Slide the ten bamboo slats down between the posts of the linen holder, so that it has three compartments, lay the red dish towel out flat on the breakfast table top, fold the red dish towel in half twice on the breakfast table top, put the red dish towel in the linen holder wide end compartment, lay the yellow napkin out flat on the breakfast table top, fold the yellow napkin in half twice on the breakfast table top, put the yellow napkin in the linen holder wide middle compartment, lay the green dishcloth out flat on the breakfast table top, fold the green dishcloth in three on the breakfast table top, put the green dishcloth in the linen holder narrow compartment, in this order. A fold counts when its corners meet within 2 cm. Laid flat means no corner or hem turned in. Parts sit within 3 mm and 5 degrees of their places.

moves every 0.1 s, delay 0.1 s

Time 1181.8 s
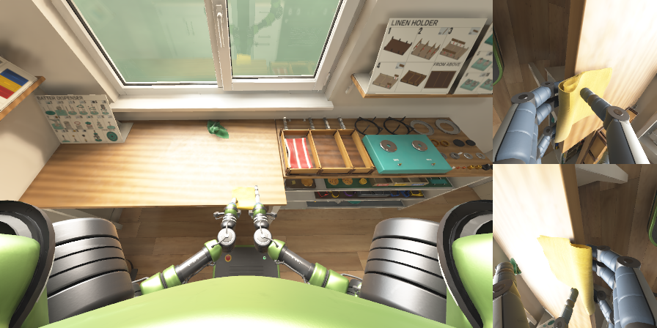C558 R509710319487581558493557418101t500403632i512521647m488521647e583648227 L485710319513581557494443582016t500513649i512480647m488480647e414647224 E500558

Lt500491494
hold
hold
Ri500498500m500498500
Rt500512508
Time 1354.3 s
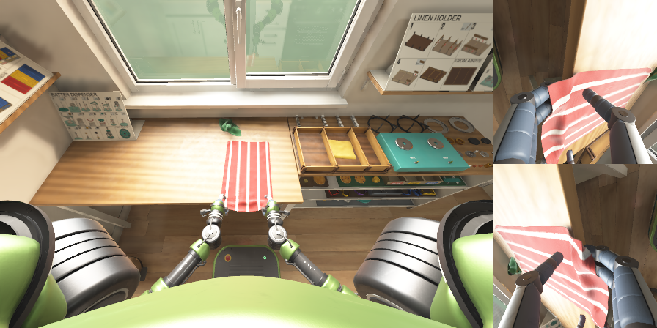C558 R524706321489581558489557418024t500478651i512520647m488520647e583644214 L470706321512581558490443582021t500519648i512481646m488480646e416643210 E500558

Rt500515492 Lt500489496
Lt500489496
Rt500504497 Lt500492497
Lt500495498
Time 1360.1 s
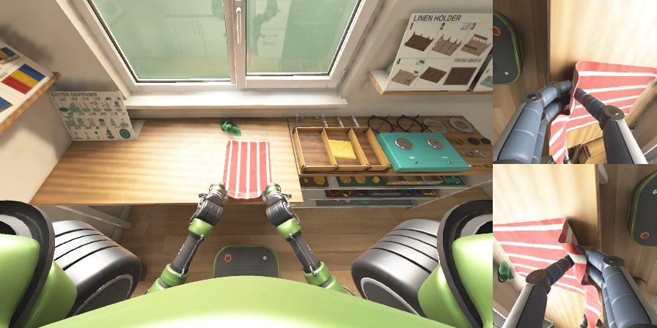C558 R523691331488592537492537407000t500497646i512505647m488506647e569649218 L471690331512592537493464593000t500506647i512488648m488490649e430649216 E500558

R501456541485497498500 L502458542486503503500
R501455541485497497500 L501457543485503503500
R500456541485496497500 L501457542485503502500
R500462535487497498500 L500462536487503502500
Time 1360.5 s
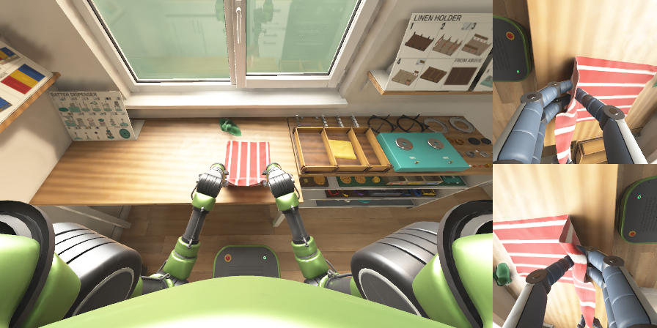C558 R524678343489597522495522403000t500497646i512505647m488506647e557654237 L472678343510597522496478597000t500506647i512488648m488490649e440654236 E500558

R501470528490498498500 L499469527490502502500
R501481516494499499500 L499479515
L499488506497501501500
hold
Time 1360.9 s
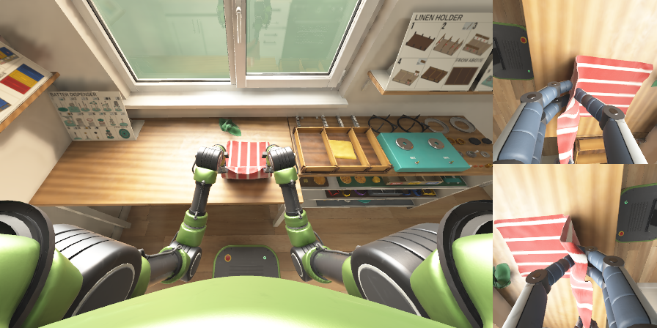C558 R524668352491599510498510400000t500497646i512505647m488506647e551654255 L472668352509599510500490600000t500505647i512488648m488490649e446654255 E500558

hold
hold
hold
hold
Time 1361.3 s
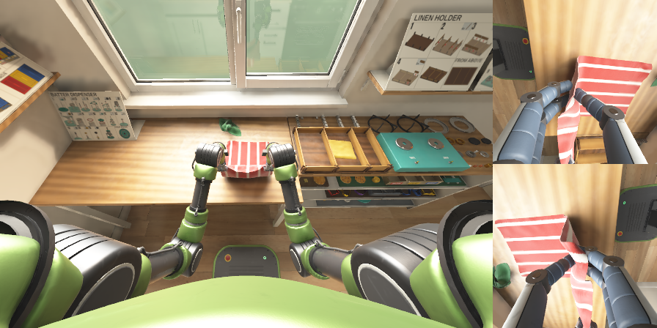C558 R524667353491599509499509400000t500497646i512505647m488506647e550654258 L471666353508599509500491600000t500505647i512488648m488490649e447654258 E500558

L500500499
R500499499 B506500500
B518500500
B532500500
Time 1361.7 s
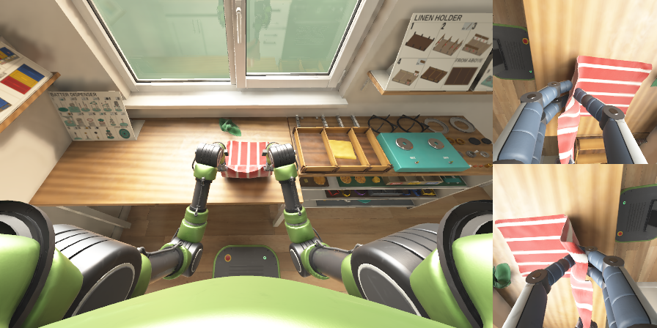C558 R524667354491599509498509400000t500497646i512505647m488506647e550654258 L471667353508599509500491600000t500505647i512488648m488490649e447654258 E500558

B543500499
B548500499
B547500499
B540500500
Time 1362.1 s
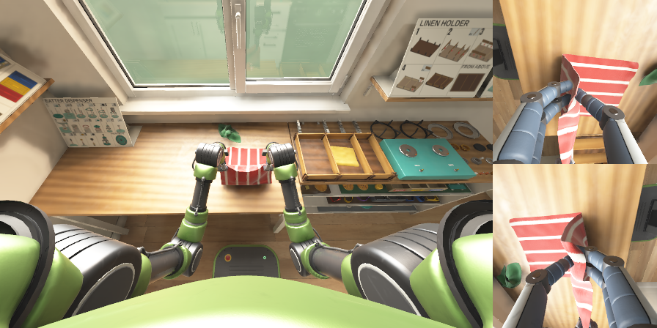C558 R524667354491599509498509400000t500497646i512505647m488506647e550654258 L471667354508599509500491600000t500505647i512488648m488490649e447654258 E500558

B528500500
B512500500
hold
Lt500485493
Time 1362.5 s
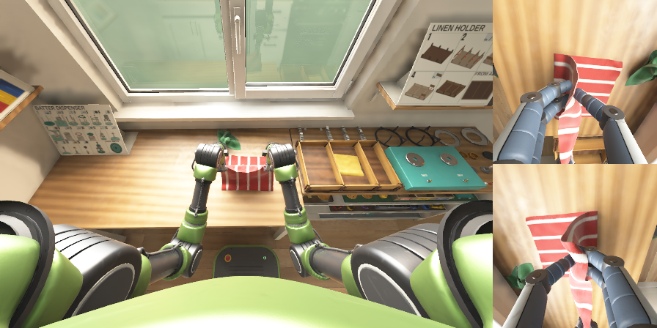C558 R524667352491599509498509400000t500497646i512505647m488506647e550653254 L471667351508599508500492600000t500505647i512488648m488490649e447653254 E500558

hold
hold
hold
hold
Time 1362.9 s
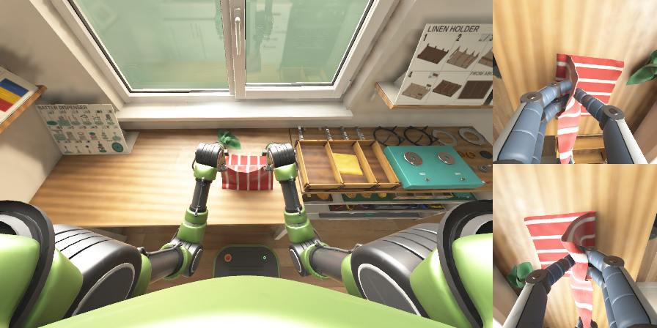C558 R524667354491599509498509400000t500497646i512505647m488506647e550654259 L471667354508599509500491600000t500505647i512488648m488490649e447654258 E500558

hold
hold
hold
hold
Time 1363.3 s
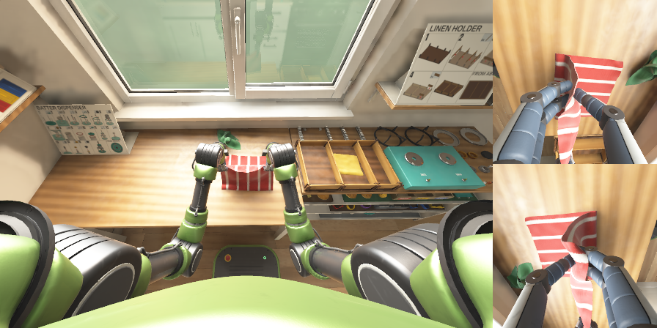C558 R524667353491599509498509400000t500497646i512505647m488506647e550654257 L471667353508599509500491600000t500505647i512488648m488490649e447654257 E500558

hold
hold
hold
hold
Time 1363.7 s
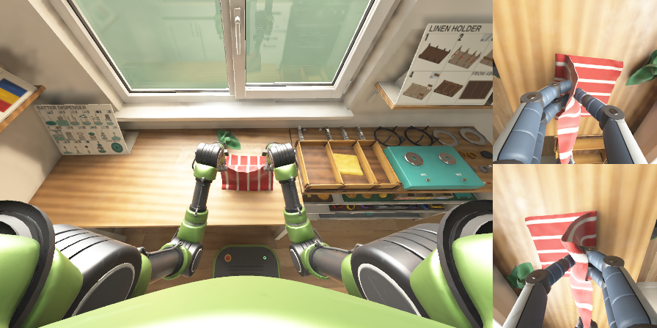C558 R524667353491599509498509400000t500497646i512505647m488506647e550654257 L471667353508599509500491600000t500505647i512488648m488490649e447654257 E500558

hold
R500502504497500500500 L501502503497500500500
R501506510494499500500 L501506509494500500500
R502510518490499500500 L502510518490501500500
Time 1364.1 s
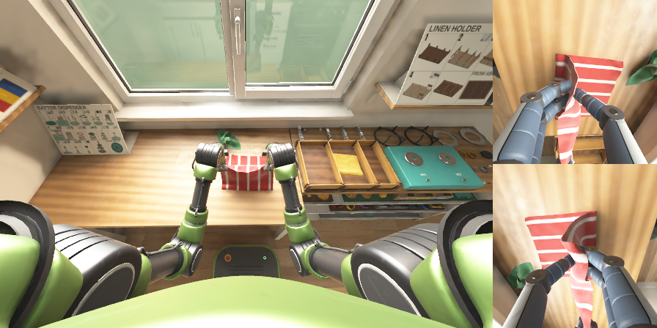C558 R524667354491599509499509400000t500497646i512505647m488506647e550654258 L471667353508599508500492600000t500505647i512488648m488490649e447654258 E500558

R502514525486498500500 L502514526486501500500
R502517528484498500500 L501518529484501500500
R503519529483498500500 L501521529483501500500
R502522527485499500500 L500523527485501500500
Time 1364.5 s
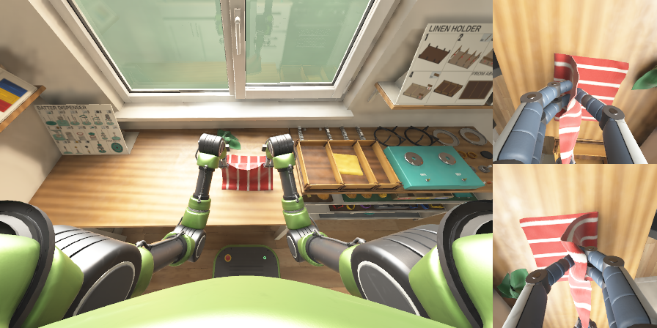C558 R524671360491599495500495400000t500497646i512505647m488506647e548651269 L472671360508600495501505600000t500505647i512488648m488490649e449651269 E500558

R501524526487499500500 L501525526487501500500
R500527525490499500500 L501527526490501500500
R500530525491499500500 L502530525491501500500
R501532524492499500500 L501531523492501500500
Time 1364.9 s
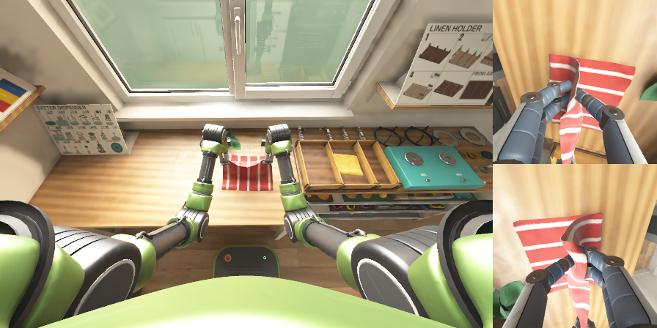C558 R525679368491597479502479402000t500497646i512505647m488506647e546647281 L472679368508597479502521598000t500505647i512488648m488490649e451647281 E500558

R501532522493500500500 L500531520493500500500
R500530519494500500500 L499529517494500500500
R500528516495500500500 L498527514495500500500
R500526513496499500500 L499525513496501500500
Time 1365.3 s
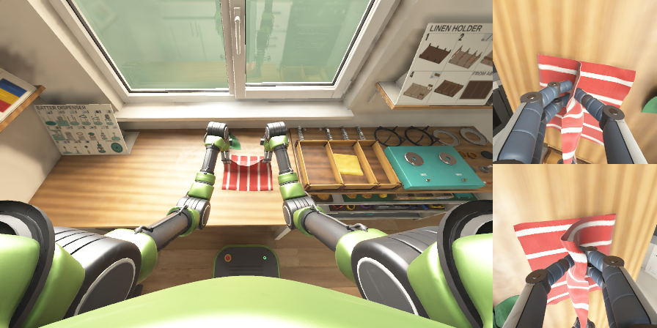C558 R525689375492595470502470404000t500497646i512505647m488506647e545642290 L472689375508595470503530595000t500505647i512488648m488490649e452642290 E500558

R500524511496499500500 L500524511496501500500
R500520508 L500520509497500500500
R501515506497500500500 L500515506498500500500
R501509503 L499509503499500500500
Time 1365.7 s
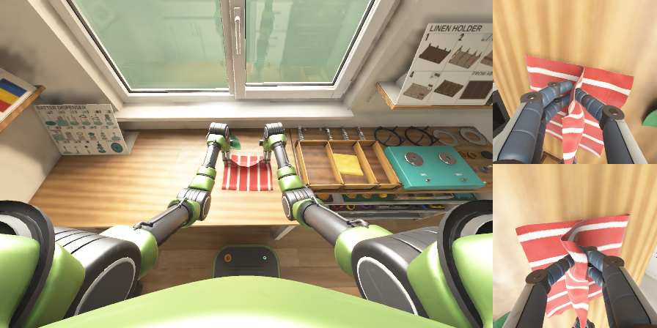C558 R525697379492593465503466406000t500497646i512505646m488506647e545638296 L472697379508593465503535594000t500505647i512488648m488490649e452638296 E500558

hold
R500501499
hold
hold
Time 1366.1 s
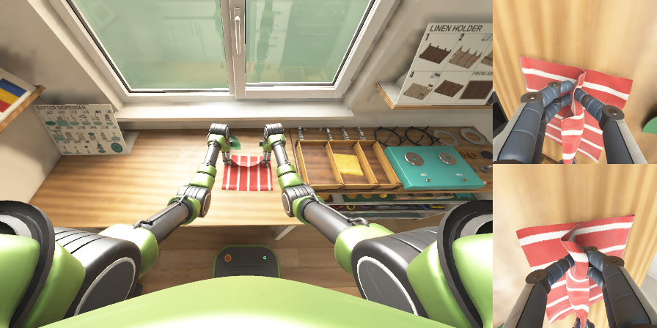C558 R525700380492593464503464407000t500497646i512505646m488506647e545637298 L472700380508593464503536593000t500505647i512488648m488490649e453637298 E500558

hold
R501497498498501501500 L500497499498499499500
R502494498496502501500 L499494498495498499500
R503489496492503503500 L498489497492496498500
R503486495489504504500 L497485496489495497500
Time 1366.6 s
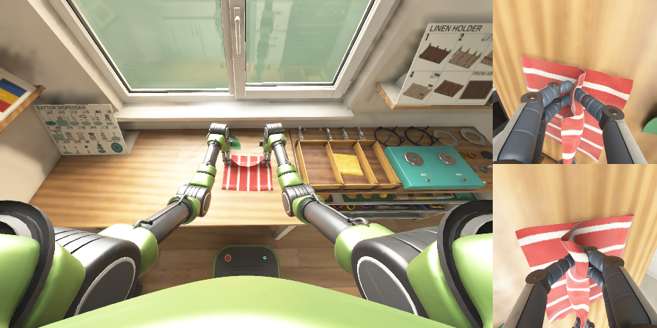C558 R525699380491593463503463407000t500497646i512505646m488506647e545637299 L472699380508593463503537593000t500505647i512488648m488490649e452637299 E500558

R504484495486505504500 L497484495486494496500
R504484495485506504500 L496484495485494495500
R504484495485505504500 L497485495484495495500
R503485495484504505500 L498485495484496495500
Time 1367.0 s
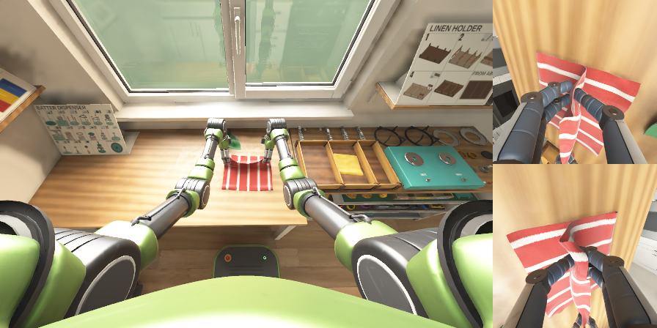C558 R526695379485586451500451413000t500497646i512505646m488506647e546633304 L471695378514586451499549587000t500505647i512488648m488490649e452632304 E500558

R502485494484503505500 L499486494484497495500
R501486494484503505500 L499487494485497496500
R501489495487503504500 L500490494487498496500
R501492496490502503500 L500493495490498497500
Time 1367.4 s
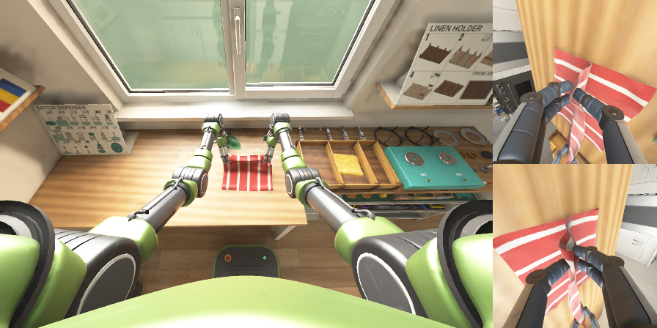C558 R526690377479576438499436423000t500497646i512505646m488506647e547626312 L471690376521575438499564577000t500505647i512488648m488490649e450625312 E500558

R501495497494501502500 L500495496
R500496497
L499498498499500500500
hold
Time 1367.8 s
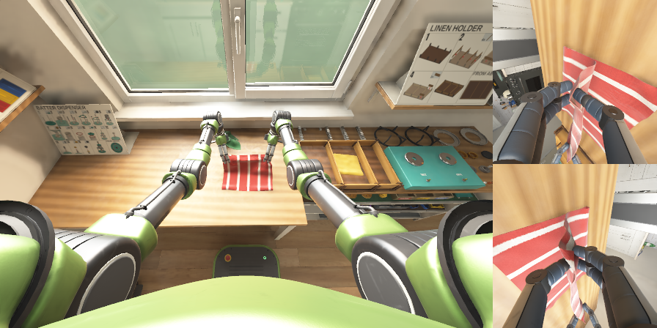C558 R527688376476569432500430429000t500497646i512505646m488506647e548621316 L471689375524569432500570571000t500505647i512488648m488490649e450621316 E500558

hold
hold
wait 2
L500498498
L500498497
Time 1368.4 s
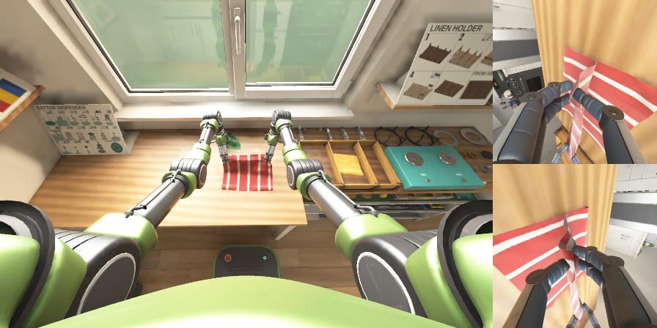C558 R526688376475569432500430429000t500497646i512505646m488506647e548621316 L471689375524569431500571571000t500505647i512488648m488490649e450621316 E500558

hold
hold
hold
hold
R501504498e500500504 L500504499e500500504
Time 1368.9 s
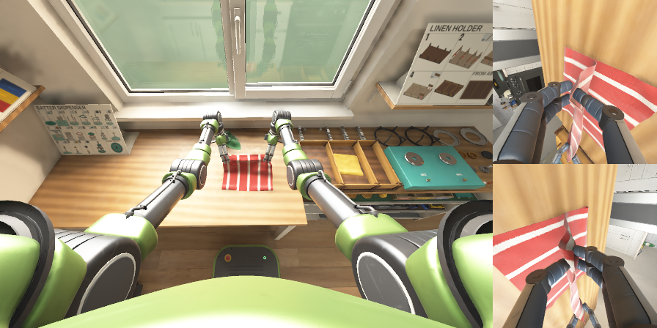C558 R526688376475569432500430429000t500497646i512505646m488505647e548622316 L471688375524569431500571571000t500505647i512488648m488490649e450621316 E500558

R501512498e500508504 L500512499e500508504
R500521498e500515505 L500521499e500515505
R500526499e500520505 L500526499e500520504
R500524499e500523504 L500524499e500524503
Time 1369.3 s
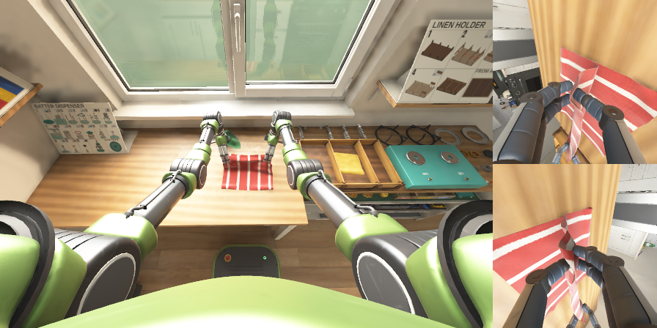C558 R527689376476569432500430429000t500497646i512505646m488506647e548620316 L471689375524569431500571571000t500505647i512488648m488490649e450620316 E500558

R500516499e500517503 L500517498e500518502
Re500509503 Le500509502
hold
hold
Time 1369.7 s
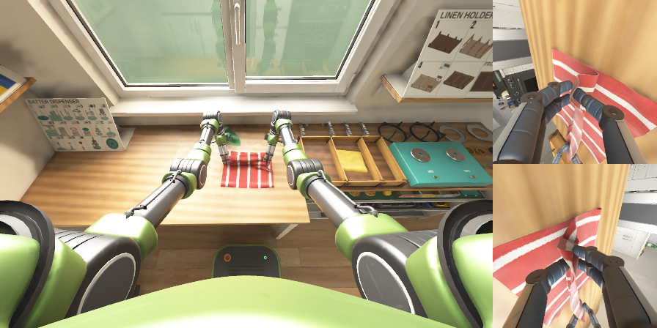C558 R527688376475569432500430429000t500497646i512505646m488506647e548621316 L471688375524569431500571571000t500505647i512488648m488490649e450621316 E500558

R500500498
hold
hold
hold
R500500501501500499500 L500500502502500500500
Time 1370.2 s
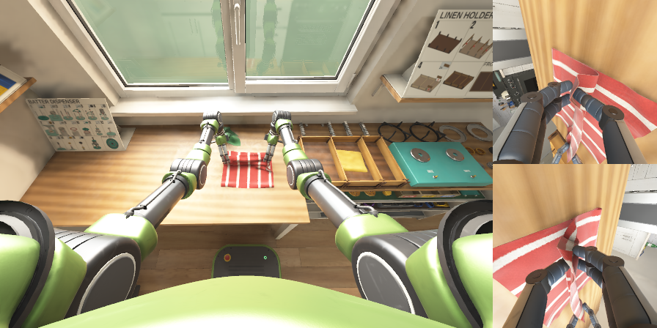C558 R526688376475569432500430429000t500497646i512505646m488506647e547621316 L471689375524569431500571571000t500505647i512488648m488490649e450621316 E500558

R501501504503500499500 L501501505504500501500
R501502508506500498500 L501503511506500502500
R501503511509500497500 L502504514508500503500
R500505513510499496500 L502505516510501504500
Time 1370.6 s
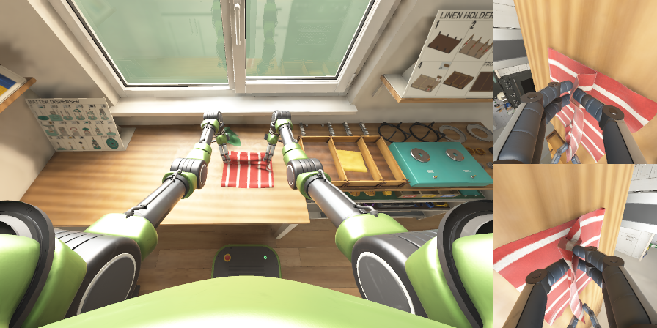C558 R527689378476572434499432426000t500497646i512505646m488506647e547621316 L471689378523572434499568573000t500505647i512488648m488490649e450621316 E500558

R500507513511498496500 L502505515511502504500
R499507512510497495500 L502506514511503504500
R498506511510497495500 L501506512510504504500
R499504509508498496500 L501505510508503503500
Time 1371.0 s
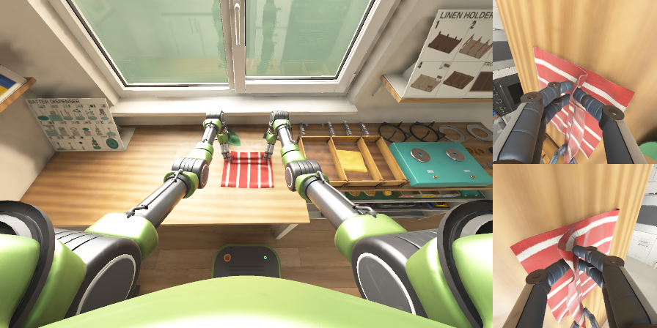C558 R527691382480579441498440420000t500497646i512505646m488506647e546622315 L472691382519579441498560580000t500505647i512488648m488490649e452620316 E500558

R500503508506499498500 L500504507
R500502506 L500502506504500501500
R500501505503500500500 L500501504503499501500
L500500503503499501500
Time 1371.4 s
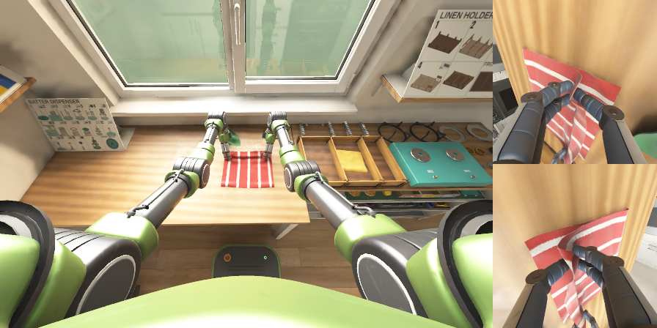C558 R527693386484583447497446416000t500497645i512505646m488506647e545623315 L472693386515583447498554584000t500505647i512488648m488490649e453620316 E500558

R501500501502500500500
hold
hold
hold
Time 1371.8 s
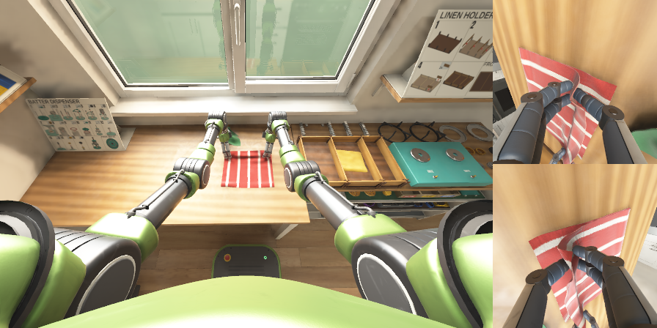C558 R527693386484584449497447415000t500497645i512505646m488506647e545623315 L472694387515584448497553585000t500505647i512488648m488490649e453620316 E500558

R500500500501500500500 L500500500501500500500
L500500502
R500500501502500500500 L499500503502500500500
R500500502 L499499503
L499499502
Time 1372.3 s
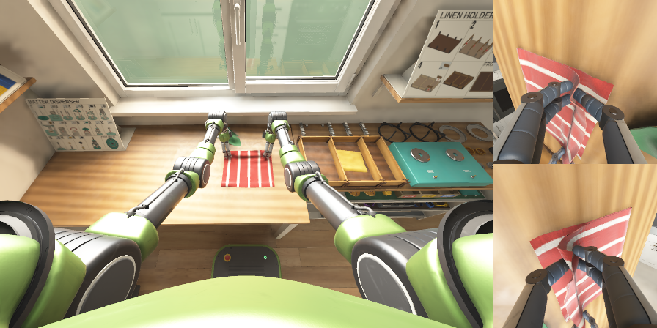C558 R527694387484585450497449414000t500497645i512505646m488506647e545623315 L472694388515585449497552586000t500505647i512488648m488490649e453620317 E500558

hold
hold
hold
hold
R500499500503500499500t500525483i500480489m500480489 L500499500504500500500t500489494i500510495m500511495
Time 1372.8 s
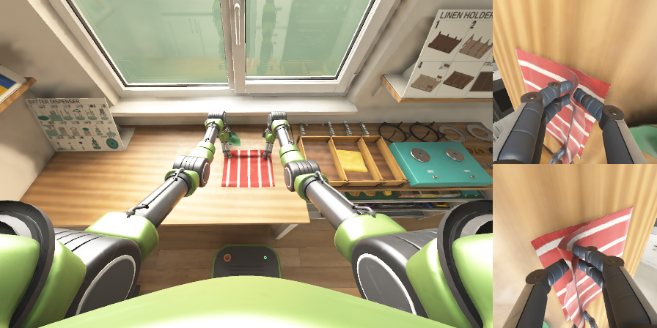C558 R527694388484585450497449414000t500497645i512505646m488506647e545622315 L472694389515585450497551586000t500505647i512488648m488490649e453619317 E500558

R500498502507500498500t500506494i500497496m500497496 L500499502507501501500t500503498i500499498m500499498
R499498504513499497500t500483500i500516500m500516500 L500499503513501502500t500519499i500487499m500486498
R499497505517499497500t500479500i500519500m500519500 L501498505517501503500t500524500i500483500m500481499
R499497505520499497500t500473501i500524501m500524501 L502498505520501503500t500521500i500485500
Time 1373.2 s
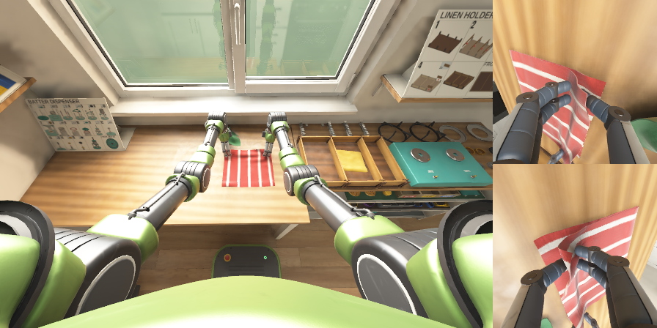C558 R527694389486589457497457410005t500489644i512512646m488512646e545625312 L472694390514589457497544590015t500515646i512482647m488484647e453623314 E500558

R500496505521499497500t500484501i500514501m500513501 L502497505521501503500m500491500
R500496504522499497500t500493500i500507500m500506500 L502497504522501503500t500504500
R500496503521499497500i500501500 L502496503521501503500t500501500
R499494501518499498500 L501493502518502502500
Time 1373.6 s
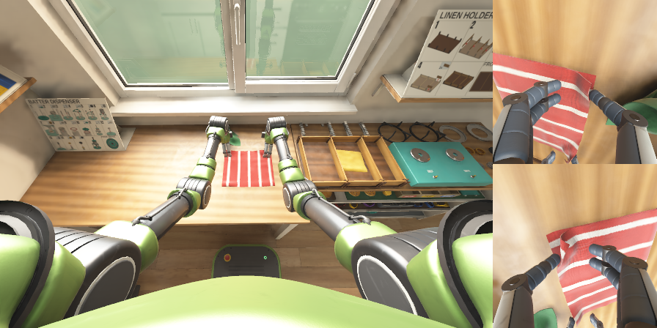C558 R527693392489597479497478402042t500470645i512529647m488529647e545635302 L472694393510597479497522598042t500530646i512471647m488471647e453633303 E500558

R499491500514498498500 L501490501513502501500
R499488500510498499500 L500487500510501501500
R500485500508499499500 L500485499507501500500
R501482500506499500500 L500483498506501500500
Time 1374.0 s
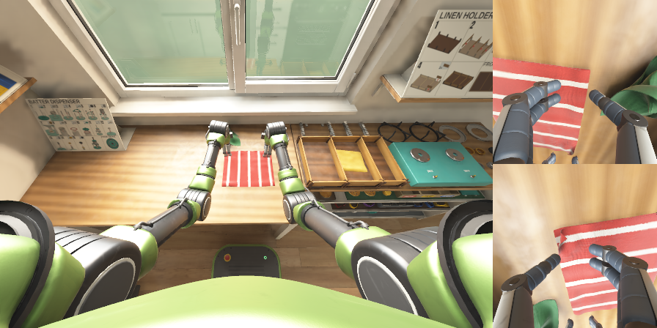C558 R526690393491599494498493400042t500470645i512529647m488529647e545640294 L472691394508599493498507600042t500530646i512471647m488471647e453639296 E500558

R501480498504499500500 L500481497504501500500
R500477496503499500500 L499478495503501500500
R500476495502499500500 L499477493503501500500
R500478494502499500500 L499479492
